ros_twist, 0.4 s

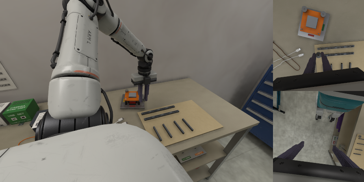R 371 -104 1206, 0 0 -100, 0 100 0, 128. L 325 584 983, 0 0 -100, 100 3 0, 23. Base. Head 70 33. Camera 100 84 1394, 29 79 -54, 94 -34 0

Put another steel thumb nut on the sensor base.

right_twist: {linear: {x: 0.000, y: 0.000, z: 0.000}, angular: {x: 0.00, y: 0.00, z: 0.00}}
right_gripper: {position: 0.128}
left_twist: {linear: {x: 0.003, y: 0.100, z: -0.001}, angular: {x: 0.00, y: -0.01, z: 0.71}}
left_gripper: {position: 0.000}
cmd_vel: {linear: {x: 0.000, y: 0.000}, angular: {z: 0.000}}
head: {pan: 0.00, tilt: 0.00}
